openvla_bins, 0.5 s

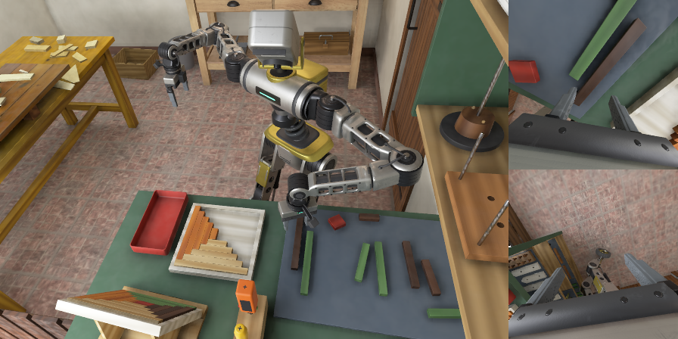R -318 -319 1550, 9 69 72, 27 -72 65, 110. L 138 178 1172, 6 63 78, -97 22 -10, 60. Base. Camera 1049, -8 -69 -72

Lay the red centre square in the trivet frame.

128 128 128 128 128 128 255 212 112 139 131 106 107 139 128 128 128
